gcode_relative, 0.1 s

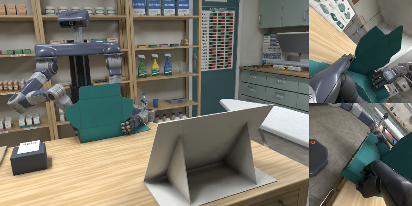R 483 -99 892, 2 -14 -99, -3 99 -14, 4, tips 15 38 123, 20 56 123, 4 57 122, -12 57 120, -27 59 109. L 491 109 918, -12 -99 1, -99 11 -2, 96, tips 15 36 106, 21 -129 107, 4 -130 108, -12 -130 104, -29 -120 88. Base. Camera 1773 -190 1347, -90 36 -25, 38 92 -3

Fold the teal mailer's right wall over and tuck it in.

T1 G91 G1 X0.5 Y-0.5 Z1.5 A0.7 B0.1 C0.0 S0.0
T1 M100 (thumb) 0.0 -1.3 0.6
T2 G91 G1 X0.5 Y0.8 Z3.9 A0.7 B0.3 C1.1 S96.0
